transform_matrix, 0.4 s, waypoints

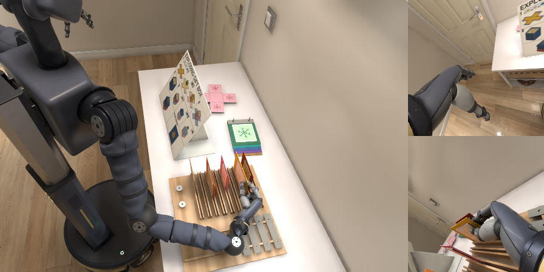R 344 -557 107, 58 82 0, 81 -58 6, 0, tips 15 39 124, 24 52 126, 5 53 125, -10 41 57, -21 41 52. L 317 374 342, 0 0 -100, -100 0 0, 96, tips 15 12 123, 21 -106 124, 4 -106 125, -13 -107 122, -28 -104 102. Base. Camera -168 -729 1002, 50 38 -78, 66 -75 6
right matrix: -0.052 0.814 0.578 0.344 0.037 -0.577 0.816 -0.557 0.998 0.063 0.000 0.107; gripper: 0.000; thumb: 0.015 0.039 0.124; index: 0.024 0.052 0.126; middle: 0.005 0.053 0.125; ring: -0.010 0.041 0.057; little: -0.021 0.041 0.052
left matrix: 0.000 -1.000 0.000 0.317 -1.000 0.000 0.001 0.374 -0.001 0.000 -1.000 0.342; gripper: 0.096; thumb: 0.015 0.012 0.123; index: 0.021 -0.106 0.124; middle: 0.004 -0.106 0.125; ring: -0.013 -0.107 0.122; little: -0.028 -0.104 0.102
base: 0.000 0.000 0.000

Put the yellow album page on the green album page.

right matrix: -0.053 0.815 0.576 0.344 0.038 -0.575 0.817 -0.556 0.998 0.065 -0.001 0.138; thumb: 0.018 0.062 0.114; index: 0.021 0.040 0.121; middle: 0.005 0.042 0.120; ring: -0.011 0.042 0.057; little: -0.021 0.041 0.051
left matrix: 0.000 -1.000 0.000 0.317 -1.000 0.000 0.000 0.374 0.000 0.000 -1.000 0.342
